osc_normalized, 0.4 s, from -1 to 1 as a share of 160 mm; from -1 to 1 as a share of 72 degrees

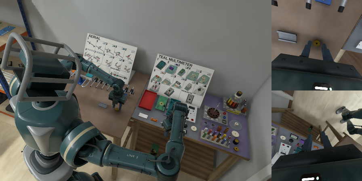R 460 -381 182, 0 0 -100, -92 39 0, 32. L 463 25 37, 0 0 -100, 39 -92 0, 36. Base. Camera -141 -558 1056, 57 42 -71, 68 -73 11

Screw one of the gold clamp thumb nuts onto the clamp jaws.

[0.000, 0.000, 0.000, 0.000, 0.000, 0.000, 0.42, -0.005, 0.000, -0.106, 0.001, 0.000, 0.008, 0.35, 0.000, 0.000, 0.000]
